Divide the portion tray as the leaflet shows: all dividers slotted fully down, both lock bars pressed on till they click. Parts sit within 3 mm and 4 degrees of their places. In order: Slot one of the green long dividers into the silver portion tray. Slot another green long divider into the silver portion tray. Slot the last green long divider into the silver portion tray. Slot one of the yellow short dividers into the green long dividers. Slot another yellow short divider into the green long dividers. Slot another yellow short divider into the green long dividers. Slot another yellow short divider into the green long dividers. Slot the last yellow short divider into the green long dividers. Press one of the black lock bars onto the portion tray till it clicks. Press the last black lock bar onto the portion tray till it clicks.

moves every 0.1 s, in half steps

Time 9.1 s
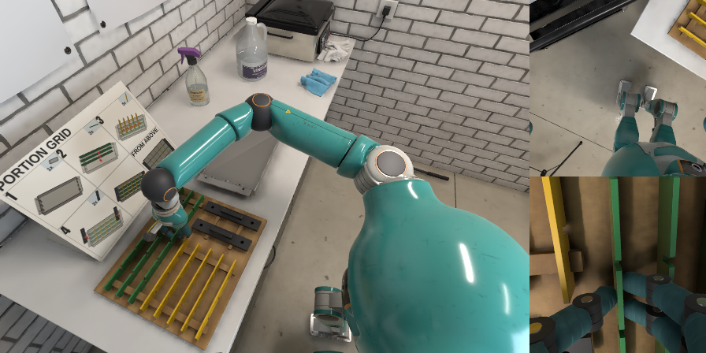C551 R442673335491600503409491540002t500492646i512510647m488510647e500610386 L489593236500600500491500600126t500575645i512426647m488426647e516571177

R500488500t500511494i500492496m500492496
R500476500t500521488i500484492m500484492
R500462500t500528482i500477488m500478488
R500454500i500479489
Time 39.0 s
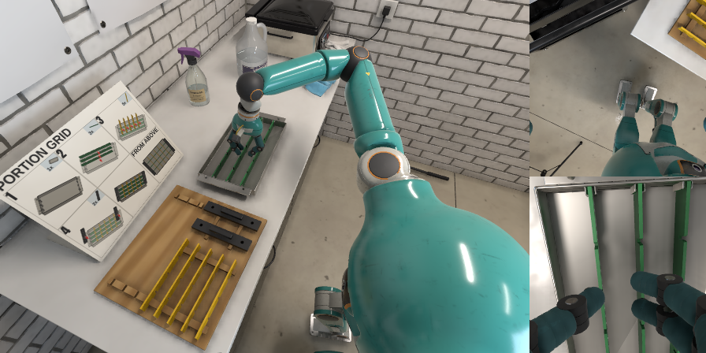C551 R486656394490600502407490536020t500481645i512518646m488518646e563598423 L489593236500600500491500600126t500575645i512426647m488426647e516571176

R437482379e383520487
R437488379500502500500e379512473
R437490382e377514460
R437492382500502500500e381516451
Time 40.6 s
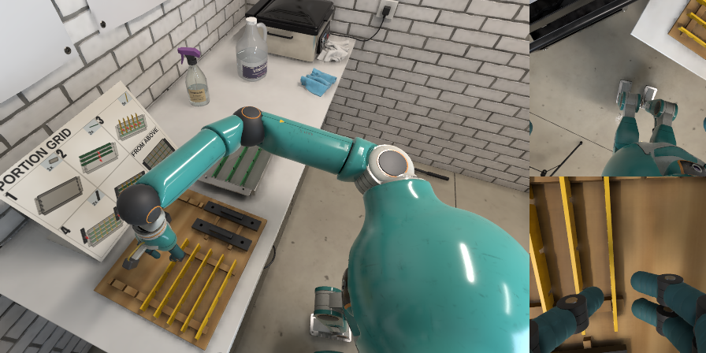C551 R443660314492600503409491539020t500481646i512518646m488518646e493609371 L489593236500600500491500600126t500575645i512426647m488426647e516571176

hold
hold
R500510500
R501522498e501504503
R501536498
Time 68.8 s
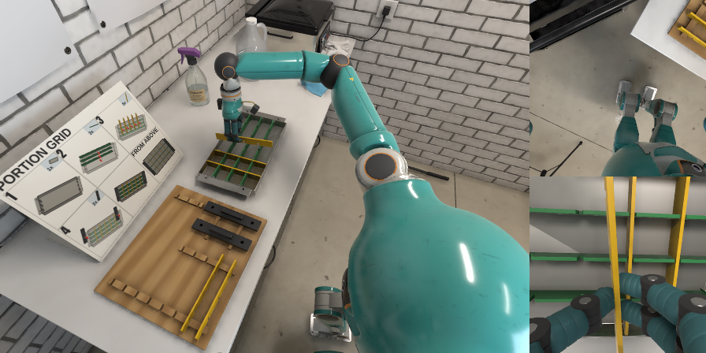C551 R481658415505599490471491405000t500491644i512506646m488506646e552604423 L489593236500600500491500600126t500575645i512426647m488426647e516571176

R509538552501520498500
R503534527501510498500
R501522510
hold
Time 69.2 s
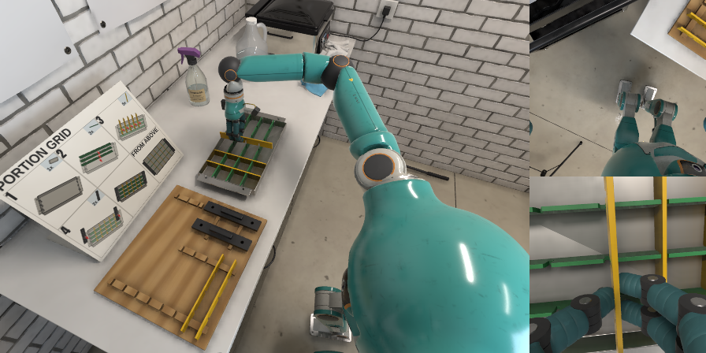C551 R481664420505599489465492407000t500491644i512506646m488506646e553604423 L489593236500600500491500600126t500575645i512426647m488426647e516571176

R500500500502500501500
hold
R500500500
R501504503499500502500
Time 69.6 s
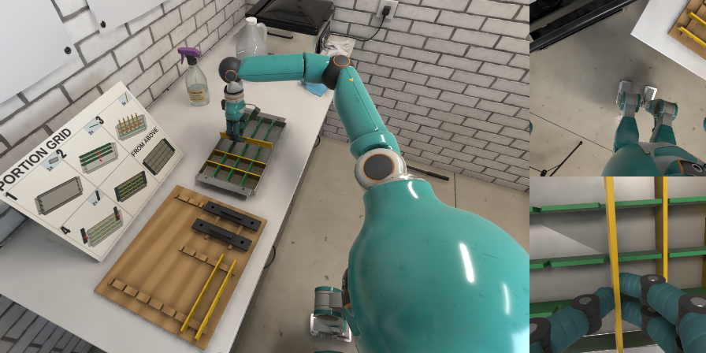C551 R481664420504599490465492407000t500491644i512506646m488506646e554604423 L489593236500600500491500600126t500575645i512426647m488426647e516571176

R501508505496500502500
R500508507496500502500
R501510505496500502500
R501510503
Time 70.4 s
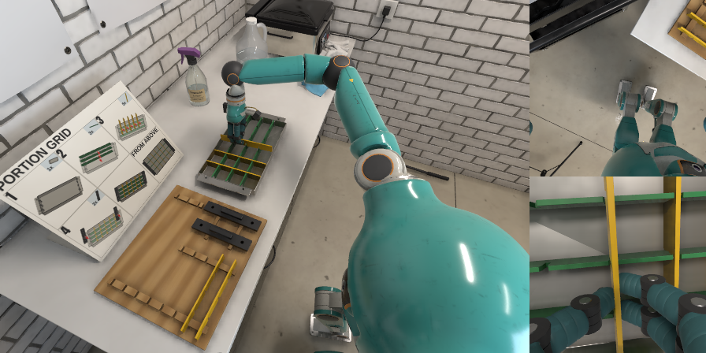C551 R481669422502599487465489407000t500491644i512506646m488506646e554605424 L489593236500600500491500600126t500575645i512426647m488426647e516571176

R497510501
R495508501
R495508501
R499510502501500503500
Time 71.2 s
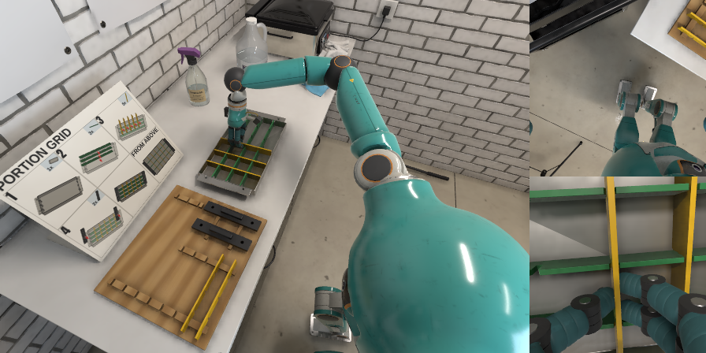C551 R481673422499599489465489407000t500491644i512506646m488506646e556605424 L489593236500600500491500600126t500575645i512426647m488426647e516571176

R501512498
R503512499501500503500
R502510501501500503500
R500508500
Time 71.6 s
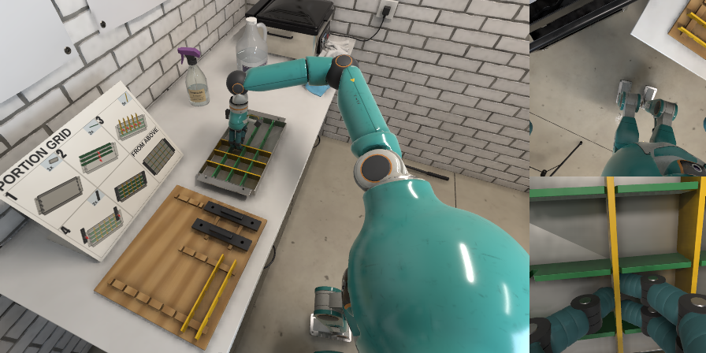C551 R481675422497599489466489407000t500492644i512506646m488506646e557604424 L489593236500600500491500600126t500575645i512426647m488426647e516571176

R500508500t500525485i500479488m500479488
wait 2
Rt500516492i500487494m500487494
R500506500t500503499i500498499m500498499
R500504500t500499500i500501500m500501500
R501500498t500498500i500502500m500502500
R500484496t500497500i500503500m500503500
R498464487500498500500t500494500i500508500m500508500
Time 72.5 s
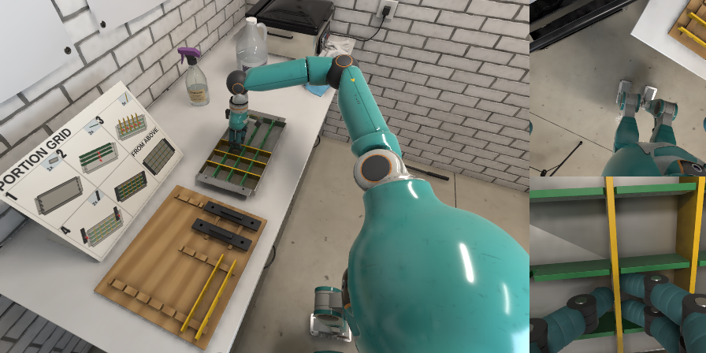C551 R481674421497599489466489407004t500488644i512509646m488509646e557604424 L489593236500600500491500600126t500575645i512426647m488426647e516571176

R494446466500492500500t500491500i500509500m500509500
R493440440500482500500t500491500
R486444413500474500500t500496501e480494495
R482452392500468500500t500500501m500502501e465498493
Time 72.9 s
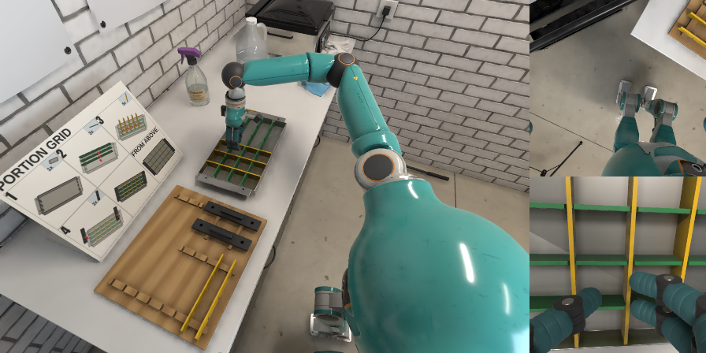C551 R480662409498599489477489403021t500479645i512517646m488517646e555603423 L489593236500600500491500600126t500575645i512426647m488426647e516571176

R483464379500464500500t500502501i500501501
R483476374500460500500
R483482372498456499500
R482486373498456499500
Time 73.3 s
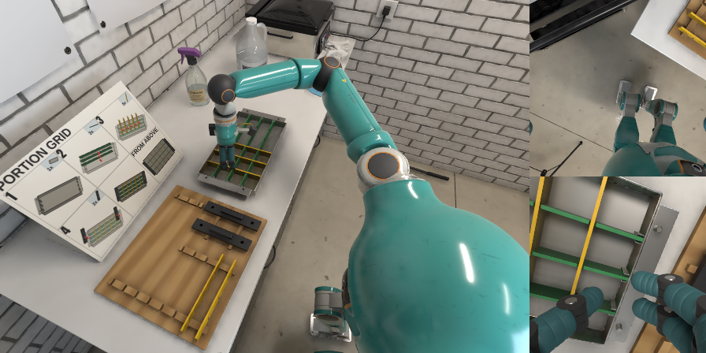C551 R476655382501599490507490401021t500481646i512518647m488518647e543605420 L489593236500600500491500600126t500575645i512426647m488426647e516571177

R482490373500454500500e412512464
R482494373500452500500e406512454
R481494375500452500500e405510444
R482496373500452500500
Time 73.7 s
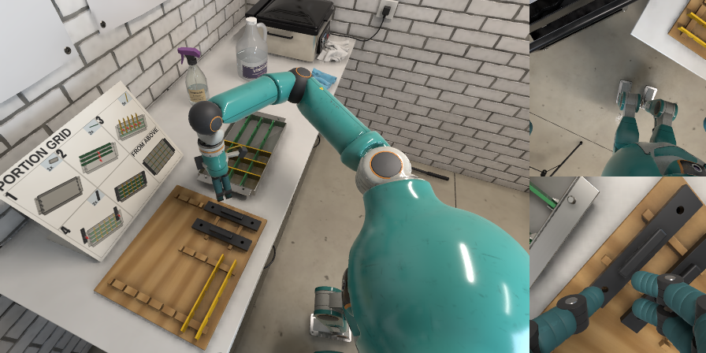C551 R472653354505600491542490410021t500481646i512518647m488518647e522608411 L489593236500600500491500600126t500575645i512426647m488426647e516571176

R481496375500454500500
R480496372500454500500
R480498372499456502500e420506407
R482502373499458502500e431498401
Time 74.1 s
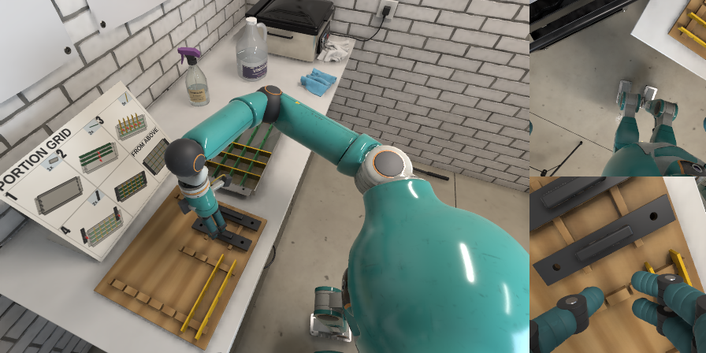C551 R468653326507600494570490430021t500481646i512518647m488518647e503610391 L489593236500600499491501600126t500575645i512426647m488426647e516571176

R482504376499460502500
R482508380499462502500
R485516399500466500500
R488520418499472502500
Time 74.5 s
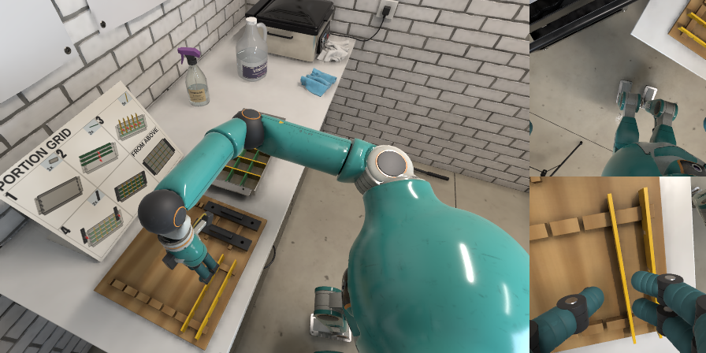C551 R465655300509600496588491453021t500481646i512518647m488518647e492611369 L489593236500600500491500600126t500575645i512426647m488426647e516571177

R492524447499484502500
R496526472499492502500
R497518489
hold
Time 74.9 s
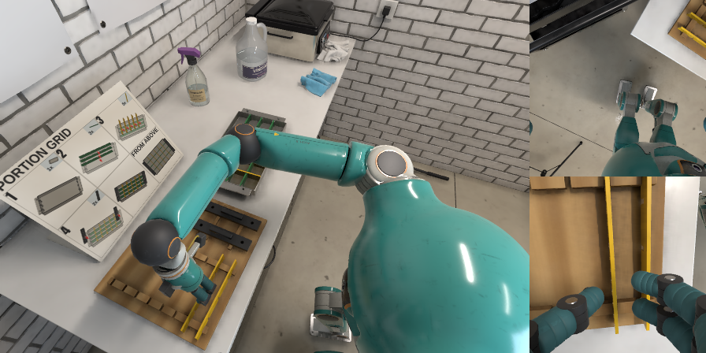C551 R464660292509600497591491460021t500481646i512518647m488518647e490614361 L489593236500600500491500600126t500575645i512426647m488426647e516571176

hold
hold
R501512498
R499524497
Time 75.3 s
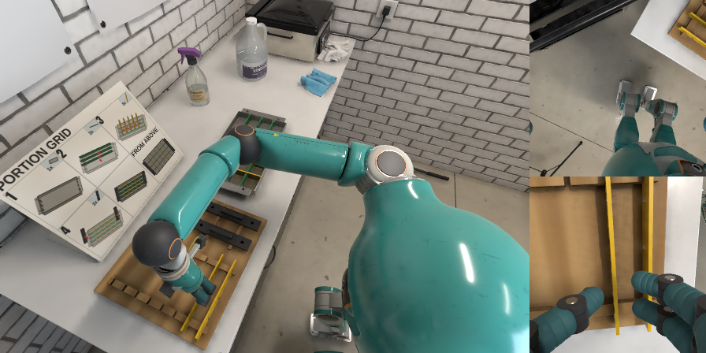C551 R464661292508600496591491460021t500481646i512518647m488518647e490614362 L489593236500600500491500600126t500575645i512426647m488426647e516571176

R499538497e498514499
R501544498e498516499
R500542500e501520503
R498534499
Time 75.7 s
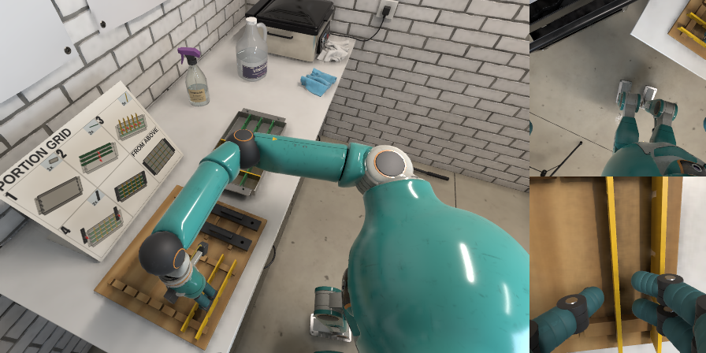C551 R464670292508600496591491460021t500481646i512518647m488518647e490618362 L489593236500600500491500600126t500575645i512426647m488426647e516571176

R500526500
R500518500
R500508500
hold
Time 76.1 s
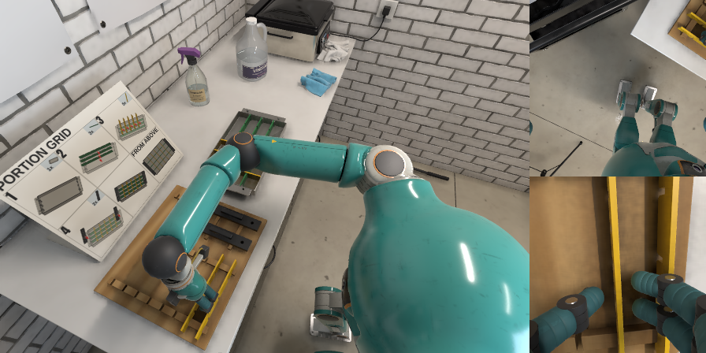C551 R464673292508600497591491460021t500481646i512518647m488518647e490620362 L489593236500600500491500600126t500575645i512426647m488426647e516571176

hold
R500500500t500505500i500495500m500495500
Ri500494500m500494500
Rt500506500i500494500m500494500
Rt500506500i500494500m500494500
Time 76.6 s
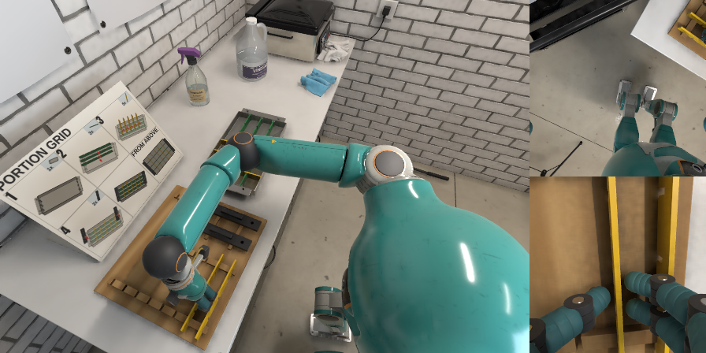C551 R464673292508600496591491460009t500486646i512513647m488513647e490620362 L489593236500600500491500600126t500575645i512426647m488426647e516571176

Rt500505500i500494500m500494500
Rt500505500i500494500m500494500
R500498500t500505500i500494500m500494500
R500488500t500506497i500495497m500495497
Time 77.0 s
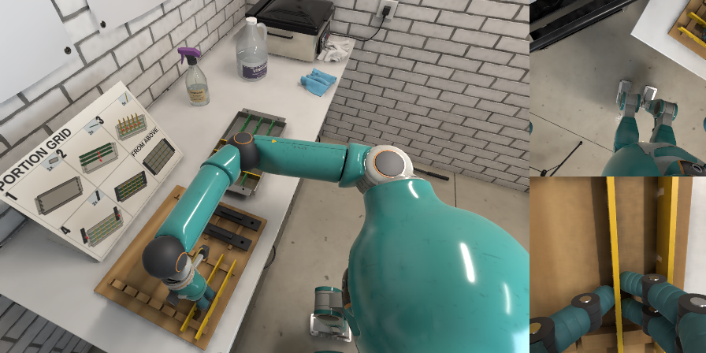C551 R464673292508600496591491460001t500490647i512508648m488508648e490620362 L489593236500600500491500600126t500575645i512426647m488426647e516571176

R500476500t500517491i500487493m500487493
R500462500t500527483i500479488m500480488
R499452502501500498500t500528482i500478488m500478488
R500456500t500528482i500477487m500478488
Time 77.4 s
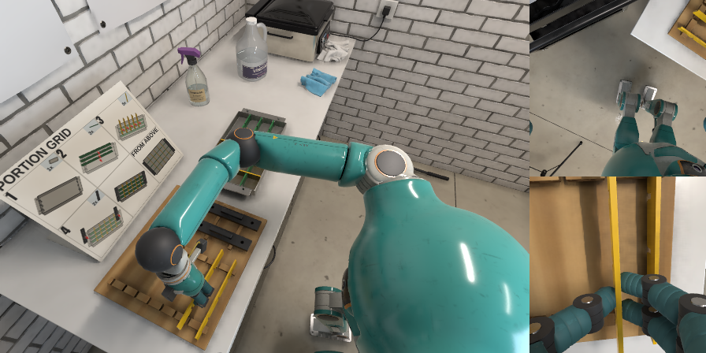C551 R464664292509600497591491460000t500492645i512507646m488507646e490617361 L489593236500600500491500600126t500575645i512426647m488426647e516571176

R500468500
R500484500t500527483
hold
hold
hold
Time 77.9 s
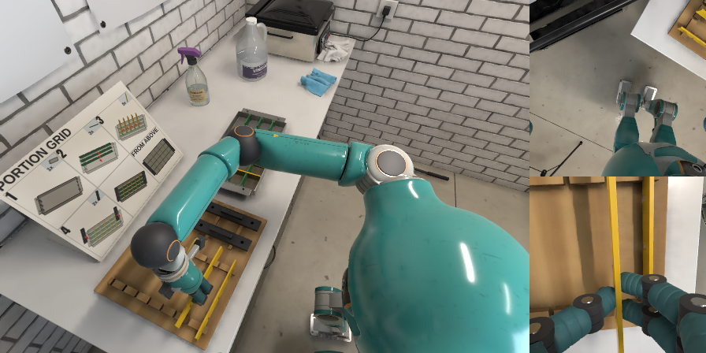C551 R464661292509600497591490460000t500492645i512507646m488507646e490614361 L489593236500600500491500600126t500575645i512426647m488426647e516571176

R504490516
R508480537500502500500
R511478564500510500500e517484559
R514482587500518500500e529486584
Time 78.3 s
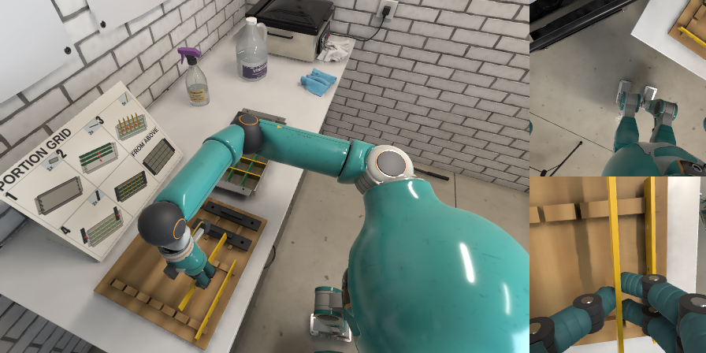C551 R466657302509600496589491456000t500492645i512507646m488507646e492613368 L489593236500600500491500600126t500575645i512426647m488426647e516571176

R518484611500526500500e542488602
R524486625501532498500
R524490633504536498500
R523492634504540498500
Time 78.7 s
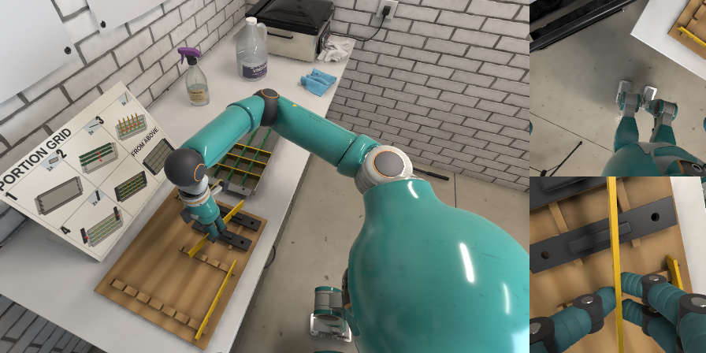C551 R470655330508600495575491435000t500492645i512507646m488507646e503611392 L489593236500600500491500600126t500575645i512426647m488426647e516571176

R522492632502542497500
R522492632502544497500e590484583
R522494632504544498500e591476570
R523494630503546499500
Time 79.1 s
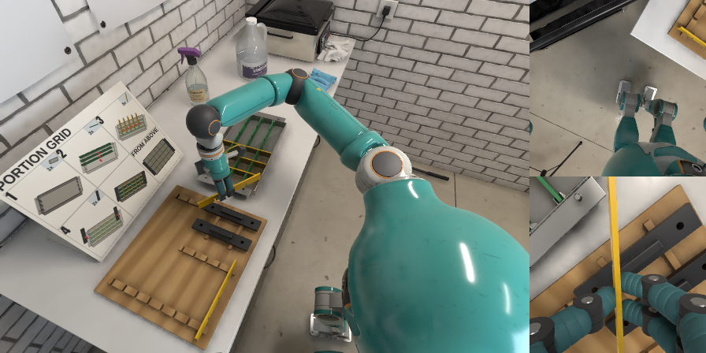C551 R475653359507600494549491413000t500492645i512507646m488507646e523608411 L489593236500600500491500600126t500575645i512426647m488426647e516571176

R525494631501548498500
R524494633502548497500
R523498634502548497500
R523506634504546498500
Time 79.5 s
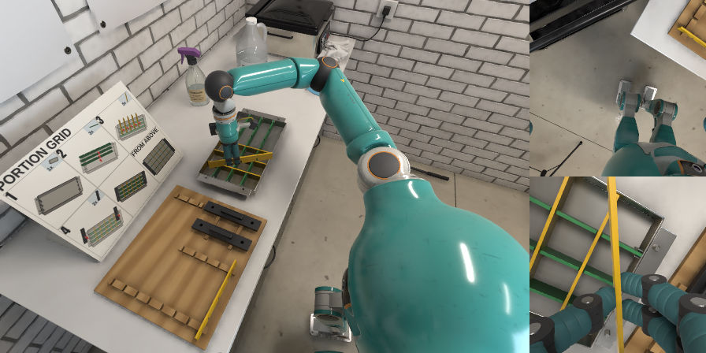C551 R480653388506599492514491401000t500492645i512507646m488507646e543604420 L489593236500600500491500600126t500575645i512426647m488426647e516571176

R521510633504544498500
R522512632502542497500
R522516629501540498500
R520520621501536498500
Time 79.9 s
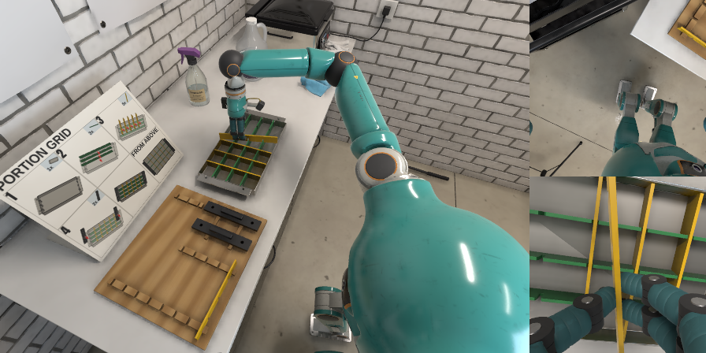C551 R484656417506599491483492402000t500492645i512507646m488507646e555602423 L489593236500600500491500600126t500575645i512426647m488426647e516571176

R517526605501532498500
R513530580503526499500
R508532553503518499500
R503530530
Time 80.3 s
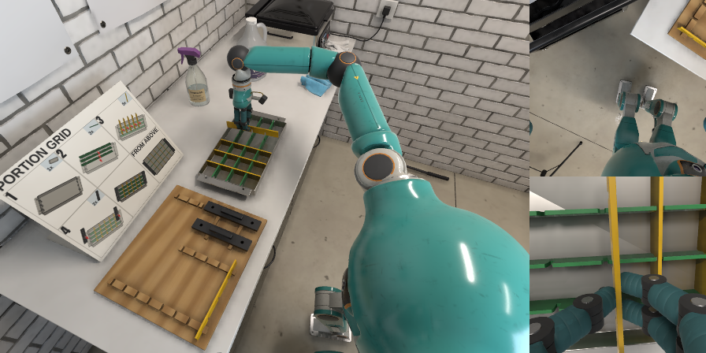C551 R487662433505599490466493406000t500492645i512507646m488507646e557602424 L489593236500600500491500600126t500575645i512426647m488426647e516571176

R502520513501502498500
hold
hold
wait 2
R500502500
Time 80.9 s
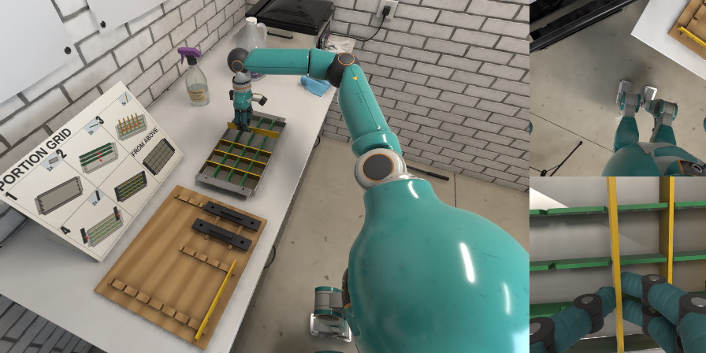C551 R487664434506599491466493406000t500492645i512507646m488507646e557603424 L489593236500600500491500600126t500575645i512426647m488426647e516571176

R499504502499500502500
R498508503496502502500
R495510504496502502500
R496512502
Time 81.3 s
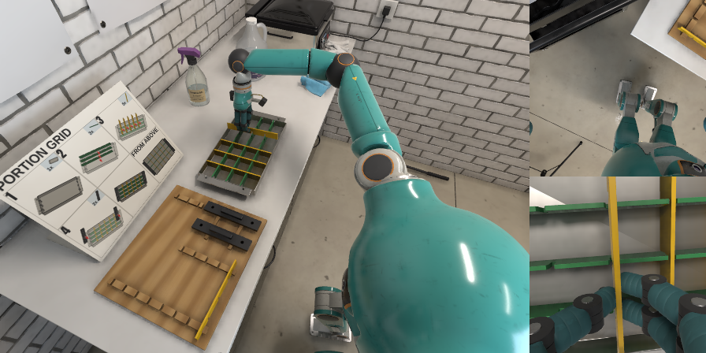C551 R486665434504599489465491407000t500492645i512507646m488507646e557603424 L489593236500600500491500600126t500575645i512426647m488426647e516571176

R499512502
R500510500
R500510500
R498510499
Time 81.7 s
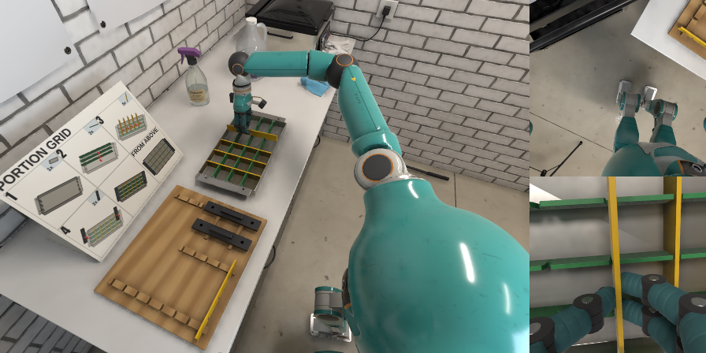C551 R486668434504599489465491407000t500492645i512507646m488507646e557604424 L489593236500600500491500600126t500575645i512426647m488426647e516571176

R496510500498500499500
R494508503
R496510502499500502500
R499510502502500504500
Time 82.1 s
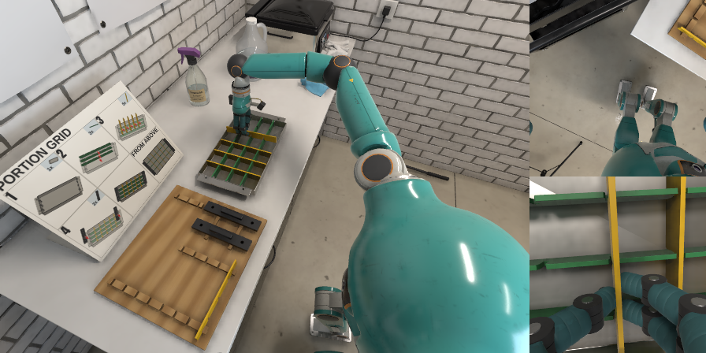C551 R485670435504599488465490407000t500493645i512507646m488507646e556605424 L489593236500600500491500600126t500575645i512426647m488426647e516571176

R499510502501500505500
R500512500501500505500
R500514500501500505500
R500512500502500504500
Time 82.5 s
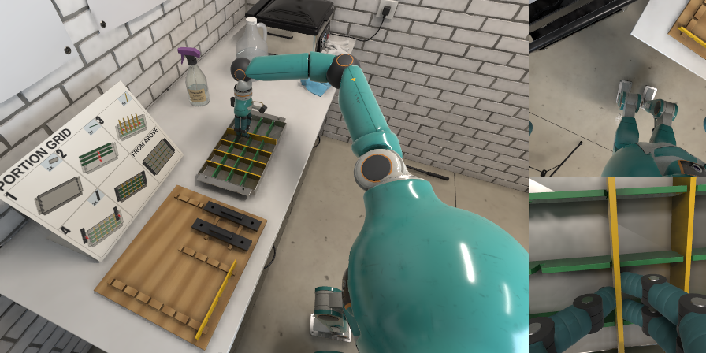C551 R486672435500599489465490407000t500492645i512507646m488507646e558604424 L489593236500600500491500600126t500575645i512426647m488426647e516571176

R500512500502500504500
R501512498
R501512498501500503500
R500510500
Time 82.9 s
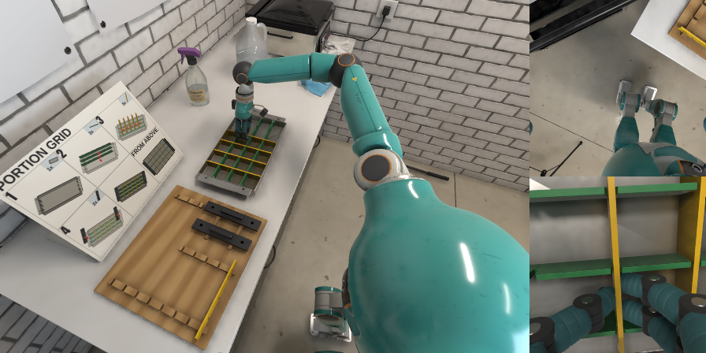C551 R486675435498600491466490407000t500492645i512507646m488507646e559603424 L489593236500600500491500600126t500575645i512426647m488426647e516571176

R500508500
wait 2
Rt500518490i500484492m500485493
R500506500t500504498i500496499m500496499
R500504500t500499500i500501500m500501500
R500500500t500498500i500502500m500502500
R500484496t500497500i500503500m500503500
